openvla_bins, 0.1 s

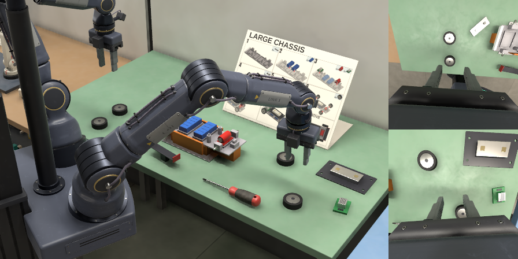R 299 82 1703, 9 75 65, 87 26 -42, 43. L -289 -216 1968, 1 84 54, 79 33 -52, 48. Base. Camera 1101, -1 -84 -54

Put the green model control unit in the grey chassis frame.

146 136 115 132 126 125 99 128 128 128 128 128 128 112 128 128 128
